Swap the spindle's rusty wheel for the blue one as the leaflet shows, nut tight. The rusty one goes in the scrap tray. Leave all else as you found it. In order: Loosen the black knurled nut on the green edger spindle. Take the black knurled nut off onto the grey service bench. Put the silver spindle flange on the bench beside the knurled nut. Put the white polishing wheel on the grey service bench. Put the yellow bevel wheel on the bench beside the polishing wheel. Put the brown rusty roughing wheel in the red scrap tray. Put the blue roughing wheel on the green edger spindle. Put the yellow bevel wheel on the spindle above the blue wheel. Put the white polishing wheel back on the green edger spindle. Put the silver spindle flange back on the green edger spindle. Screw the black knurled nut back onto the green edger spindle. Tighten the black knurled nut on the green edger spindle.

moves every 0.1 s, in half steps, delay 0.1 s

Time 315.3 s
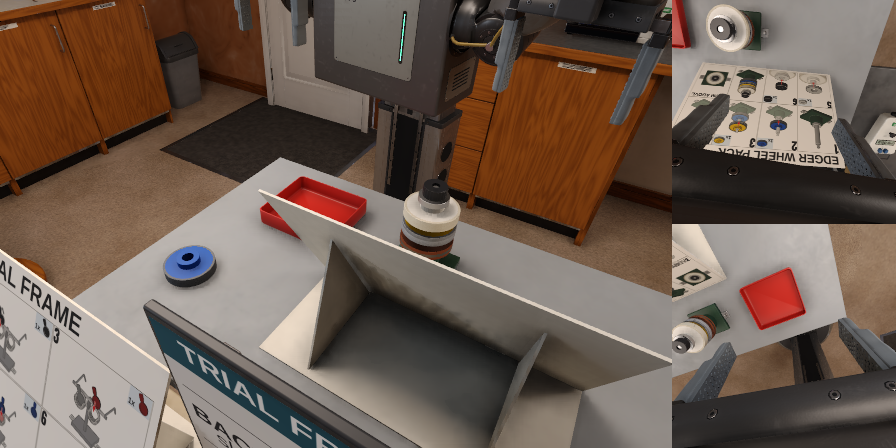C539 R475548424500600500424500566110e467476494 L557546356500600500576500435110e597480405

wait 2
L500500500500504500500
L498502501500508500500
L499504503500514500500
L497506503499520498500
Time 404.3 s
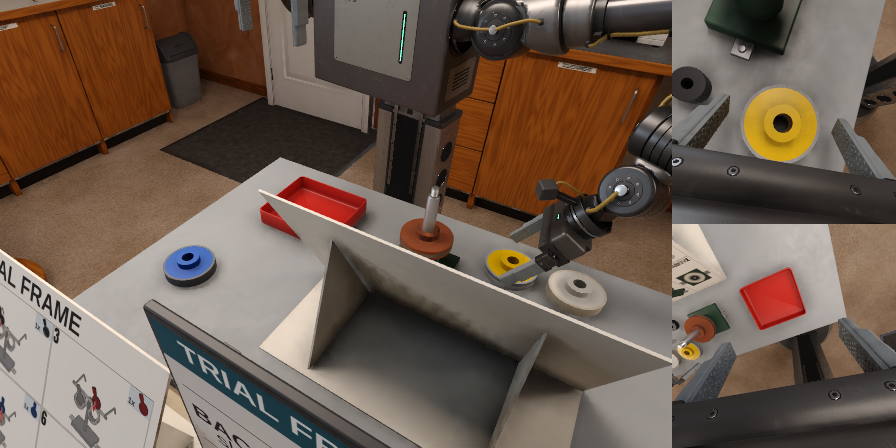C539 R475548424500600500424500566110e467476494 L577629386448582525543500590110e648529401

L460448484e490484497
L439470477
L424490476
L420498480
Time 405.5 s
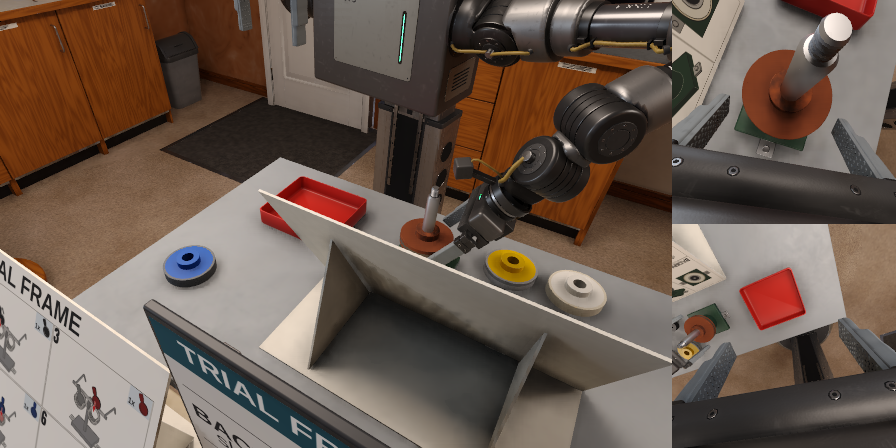C539 R475548424500600500424500566110e467477494 L543621387449582525543499590110e633533386

L473500514
L479500512
L487500507
hold
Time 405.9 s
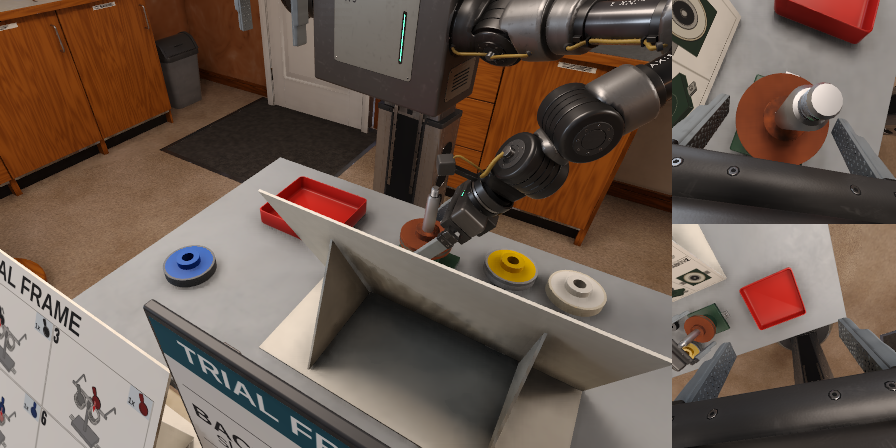C539 R475548424500600500424500566110e467477494 L538622389449582525543500590110e626530382

L500500500
L500500500
hold
L498500501500500500460
L500500500500500500460
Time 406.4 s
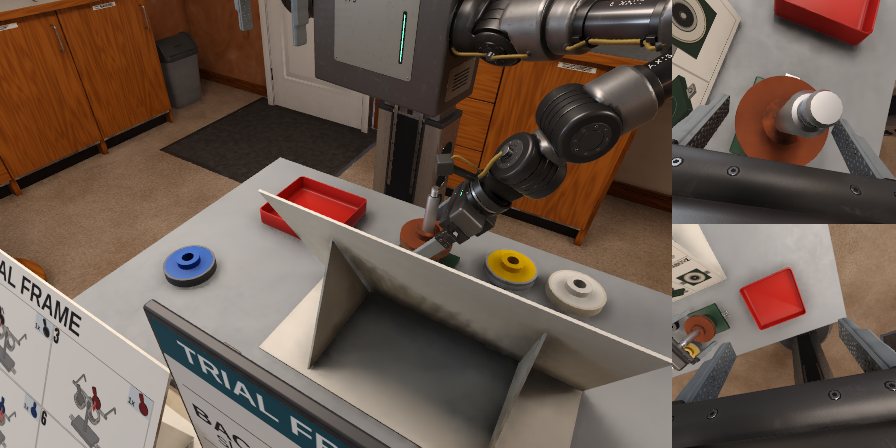C539 R475548424500600500424500566110e467477494 L538622389448582525543500590110e626530382

L500500500500500500460
L500500500500500500460
L500500500500500500460
L500500500500500500490
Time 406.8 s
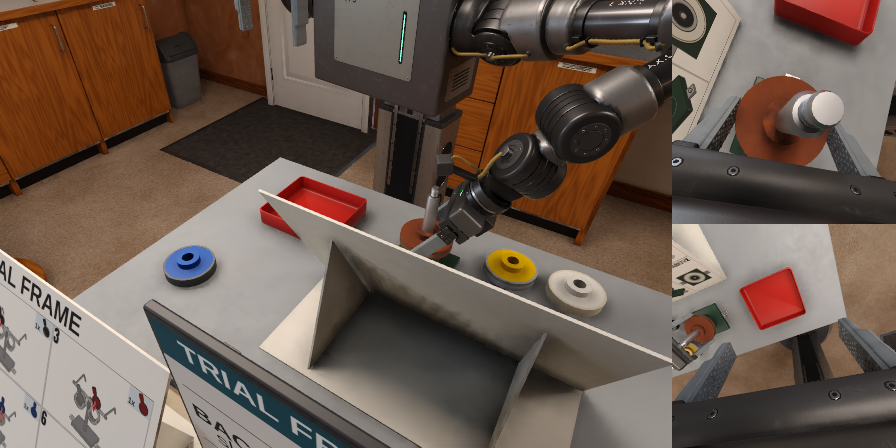C539 R475548424500600500424500566110e467477494 L538622389448582525543500590089e626530382

L500500500500500500490
L500500500500500500490
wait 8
L502496499
L502492499
L500486500
L500482500
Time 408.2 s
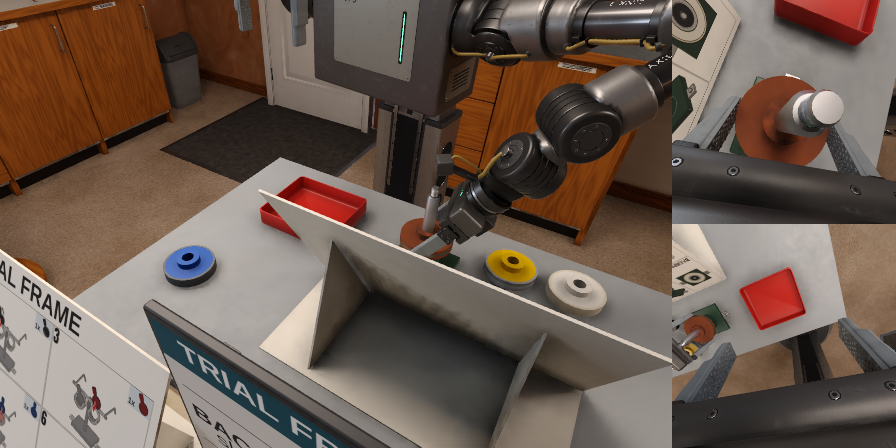C539 R475548423500600500424500566110e467477494 L538621389448582525543500590089e627530382

L500476500
L502474499
L502470499
L502468499
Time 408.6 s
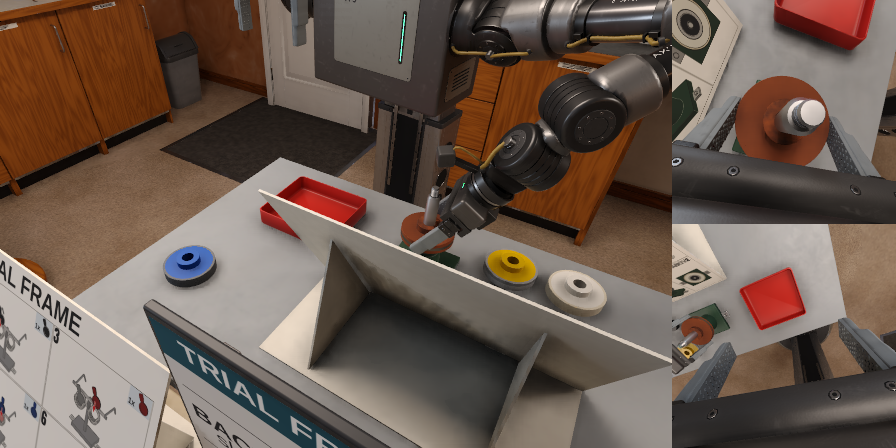C539 R475548424500600500424500566110e467477494 L538618389448582525543500590089e628529383

L502466499
L502466499
L502466499
L501466497
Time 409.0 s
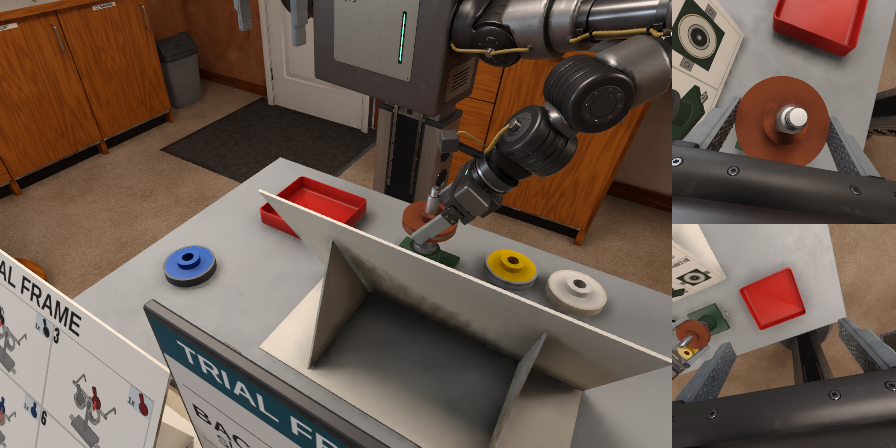C539 R475548424500600500424500566110e467477494 L538611389448582525543500590089e630526385

L501466497
L501466497
L499464498
L499464498
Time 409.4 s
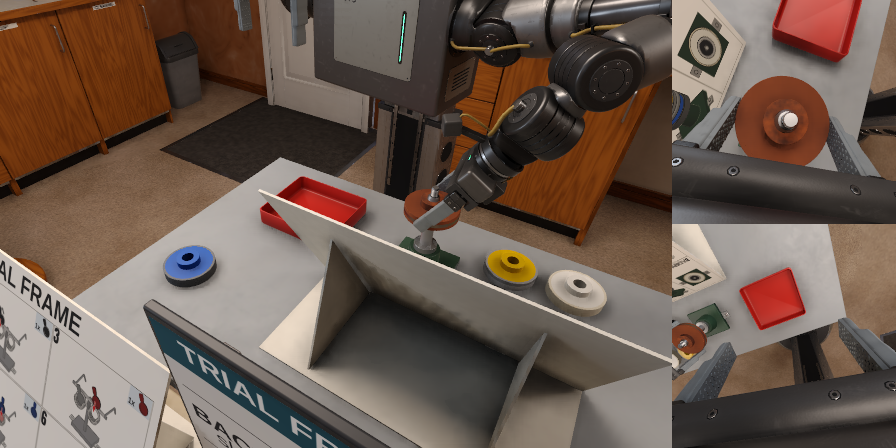C539 R475548424500600500424500566110e467477494 L538605389448582525543500590089e631524387

L499462498
L499464496
L499464498
L501464497
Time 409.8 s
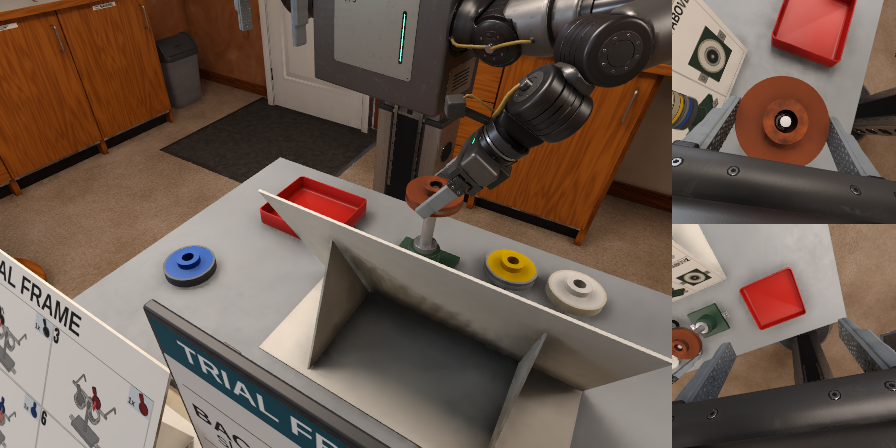C539 R475548424500600500424500566110e467477494 L538598389449582525543499590089e632521389

L500460500
L498456501
L499454503
L501454502
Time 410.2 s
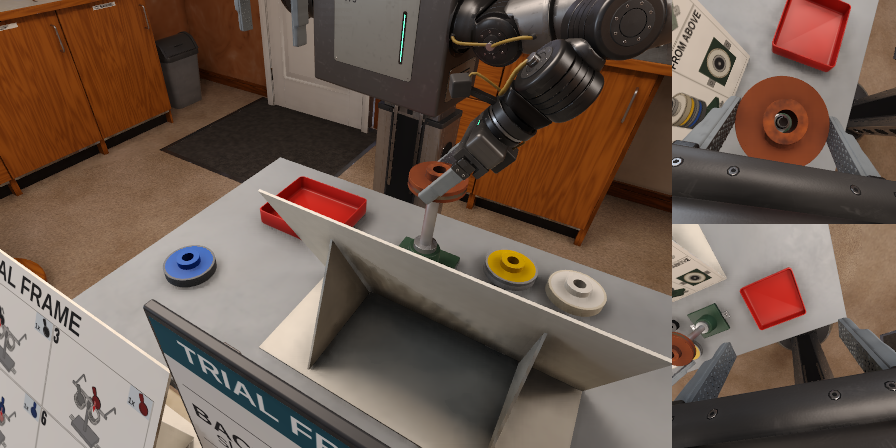C539 R475548423500600500424500566110e467477494 L538591389448582525543500590089e633518392

L501458502
L500464500
L500472500
L501476502
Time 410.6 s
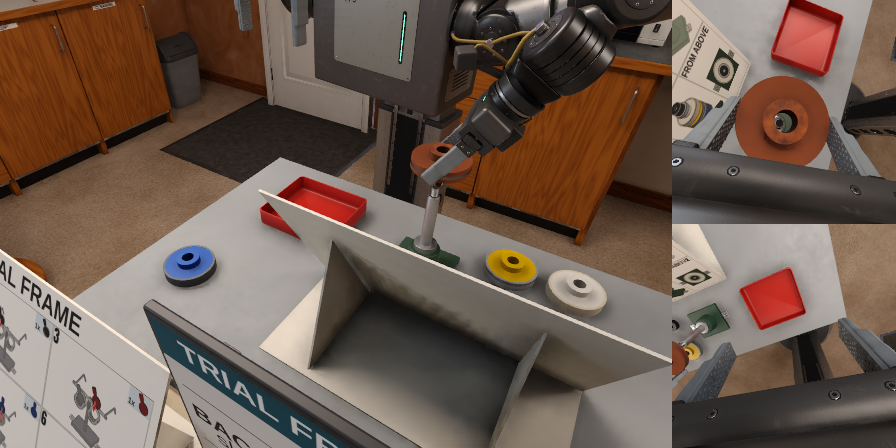C539 R475548423500600500424500566110e467477494 L538583389448582525543500590089e634515394

hold
hold
L500498500
hold
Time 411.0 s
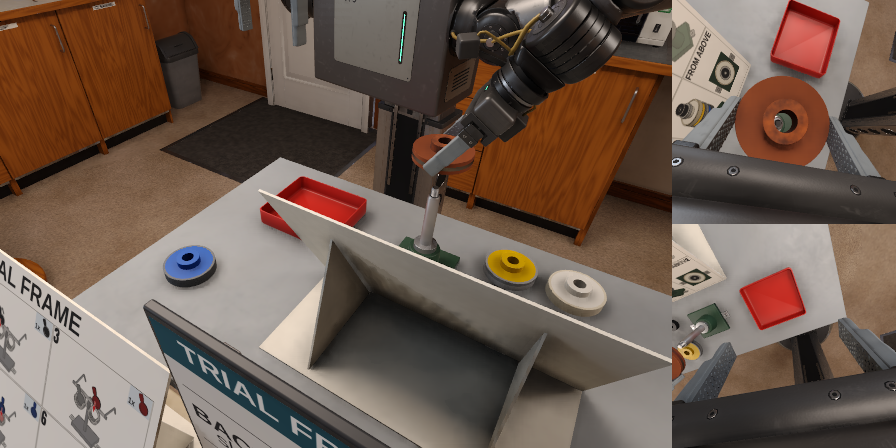C539 R475548424500600500424500566110e467477494 L538580389448582525543500590089e635514395

hold
hold
L501496502
hold
L501496502
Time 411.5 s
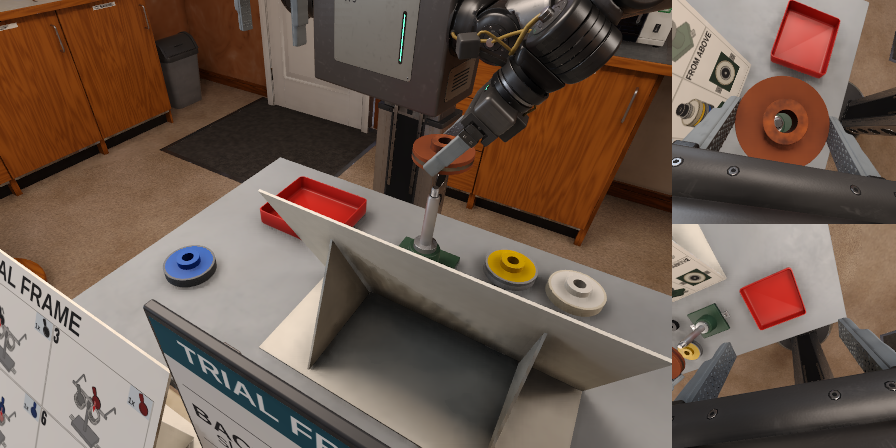C539 R475548423500600500424500566110e467477494 L538580389448582525543500590089e635514395

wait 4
L499498503
hold
hold
hold
L510498503
L520502503
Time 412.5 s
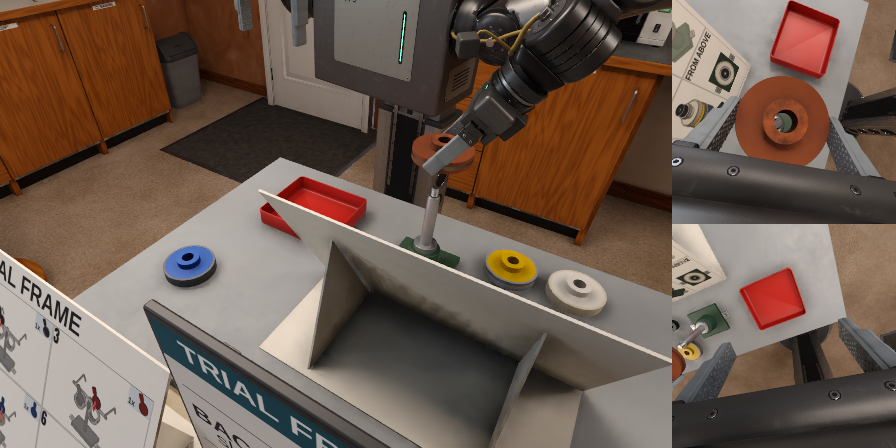C539 R475548423500600500424500566110e467477494 L538580389448582525543500590089e635514395

L534506505
L544508505
L553510506
L560512508
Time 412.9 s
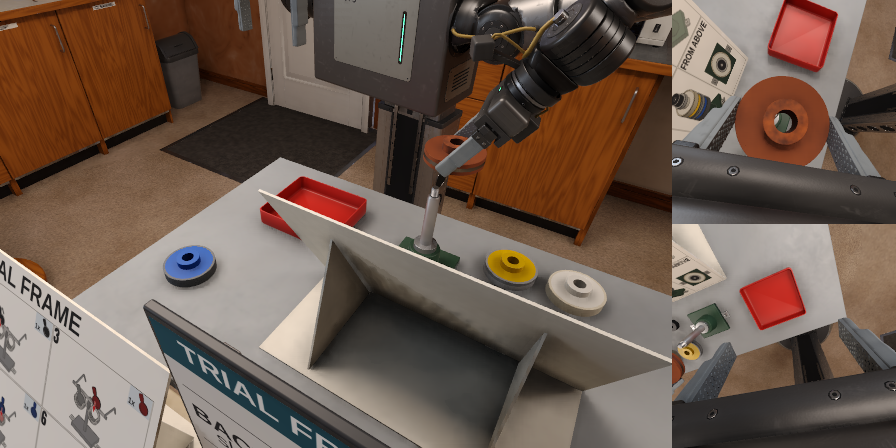C539 R475548423500600500424500566110e467477494 L544581390448582525543500590089e641519397

L560516508
L558516509e538556523
L554514508e536522534
L548510508e533490544
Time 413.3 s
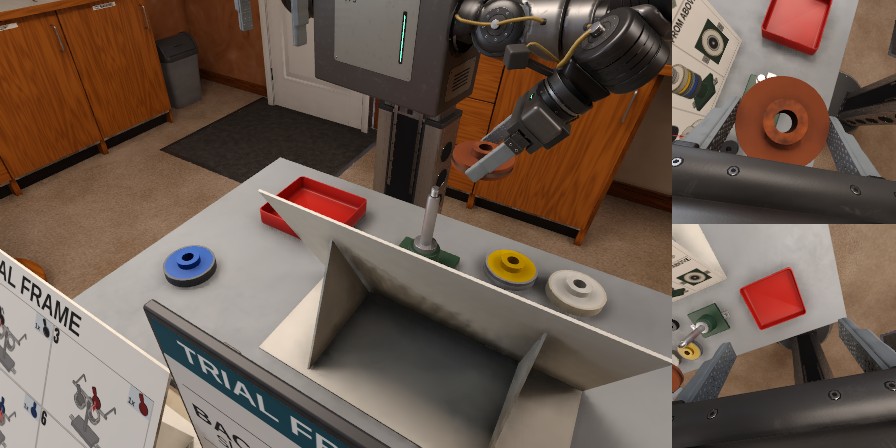C539 R475548423500600500424500566110e467477494 L555584391448582525543500590089e650533401

L541506507
L532504506
L525504504
L518504502
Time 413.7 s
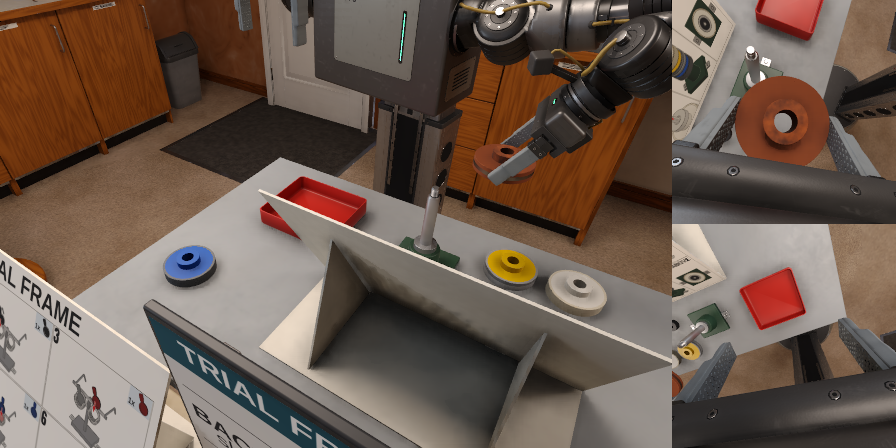C539 R475548424500600500424500566110e467476494 L564586393448582525543500590089e655530409

hold
L504498501
hold
hold
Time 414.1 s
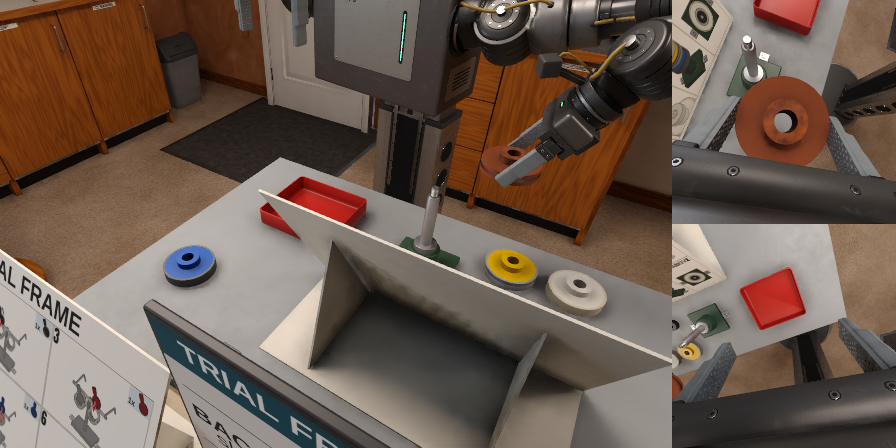C539 R475548423500600500424500566110e467476494 L566587393448582525543500590089e656529412

hold
Le501514496
Le502534489
Le502548482
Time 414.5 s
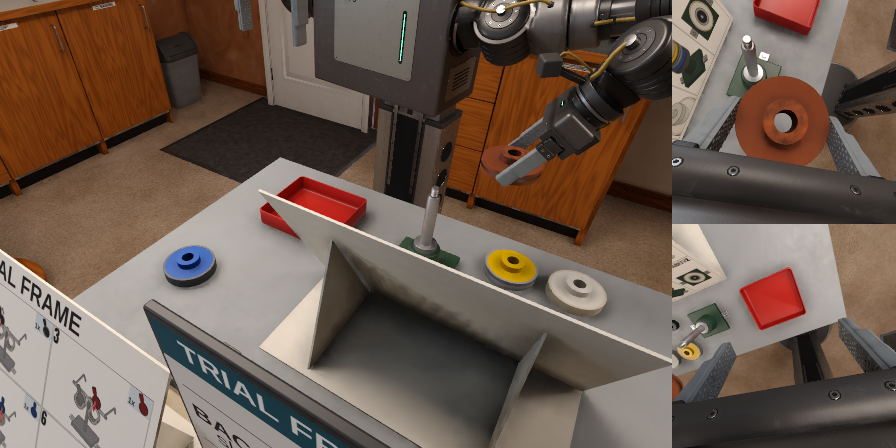C539 R475548424500600500424500566110e467477494 L566587393448582525543500590089e657529411

Le499552479
Le497548480
Le496540482
Le495534485
